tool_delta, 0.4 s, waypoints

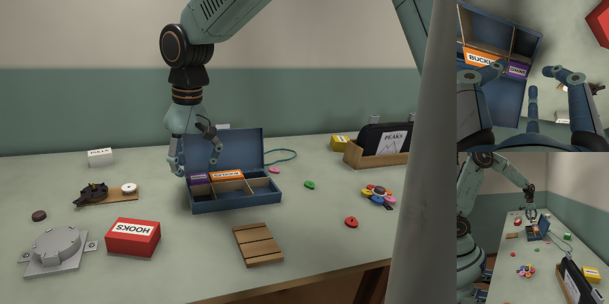R -79 295 526, -2 100 3, -100 -2 -8, 54, tips 0 -53 146, 23 14 147, -23 13 146. Base. Camera 386, 2 44 90, 100 -4 0

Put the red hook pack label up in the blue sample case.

R534522488501502557501t500500500i500500500m500500500
